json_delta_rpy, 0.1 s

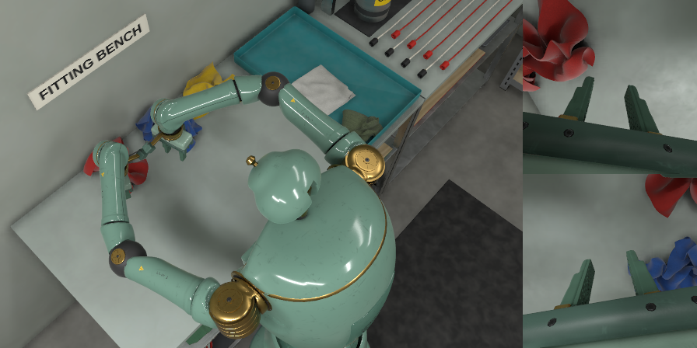R 631 -32 919, 5 0 -100, 98 19 5, 43. L 685 140 869, 7 -1 -100, -89 45 -7, 42. Base. Camera -126 470 2330, 32 -38 -87, -76 -65 1

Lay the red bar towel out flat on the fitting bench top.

{"right": {"position": {"x": 0.0, "y": 0.1, "z": 0.0}, "rotation": {"roll": -0.3, "pitch": 0.1, "yaw": 0.0}, "grip": 0.42}, "base": {"forward": 1.1, "left": 2.9, "turn_left": -0.4}}
